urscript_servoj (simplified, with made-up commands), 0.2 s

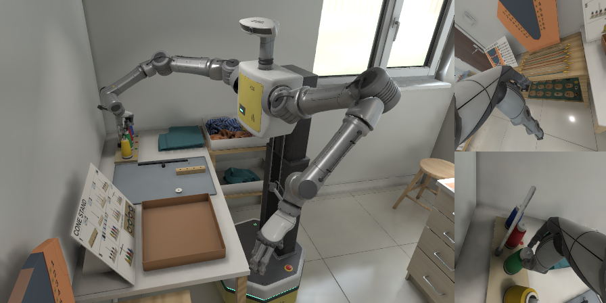R joints 78 63 -109 55 -90 86 -38, 608 -566 148, 5 -5 -100, -68 -73 0, 15, tips 15 29 134, 17 73 136, 7 48 73, -11 45 66. L joints 35 122 -77 111 -113 15 -124, 378 618 213, 0 0 -100, -92 -40 0, 104, tips 9 10 133, 25 -112 135, 6 -113 135, -11 -113 131. Torso joints 771. Base. Camera 784 1188 948, -37 -79 -49, -91 42 2
right: servoj([1.3651, 1.0929, -1.9023, 0.9628, -1.5733, 1.5090, -0.6604])
right: rq_move(218)
right: set_thumb([0.015, 0.029, 0.134])
right: set_index([0.017, 0.073, 0.136])
right: set_middle([0.007, 0.048, 0.073])
right: set_ring([-0.011, 0.045, 0.066])
left: servoj([0.6112, 2.1219, -1.3506, 1.9401, -1.9733, 0.2583, -2.1661])
left: rq_move(0)
left: set_thumb([0.009, 0.010, 0.133])
left: set_index([0.025, -0.112, 0.135])
left: set_middle([0.006, -0.113, 0.135])
left: set_ring([-0.011, -0.113, 0.131])
set_torso([0.771])
set_base([0.000, 0.000, 0.0000])

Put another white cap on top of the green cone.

right: servoj([1.3682, 1.0964, -1.9026, 0.9719, -1.5741, 1.5111, -0.6554])
right: rq_move(215)
right: set_thumb([0.015, 0.028, 0.134])
right: set_index([0.017, 0.074, 0.135])
right: set_middle([0.006, 0.048, 0.073])
set_base([0.000, 0.000, 0.0001])
